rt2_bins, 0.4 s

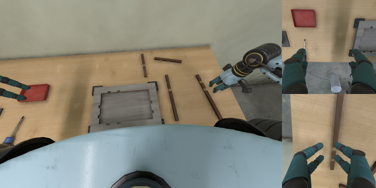R 328 -429 69, 0 0 -100, -21 98 0, 27, tips 19 -22 131, 19 22 131, -19 22 131, -19 -22 131. L 286 417 259, 0 0 -100, 0 -100 0, 112, tips 19 66 131, 19 -66 131, -19 -66 131, -19 66 131. Base. Head -6 66. Camera 111 -6 557, 41 -4 -91, -10 -100 0

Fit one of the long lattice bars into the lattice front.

0 118 138 111 128 128 119 193 128 128 128 128 128 128 128 128 128 128 128 128 128 128 128 128 128 128 0 128 128 128 128 128 128 128 128 128 128 128 128 128 128 128 128 128
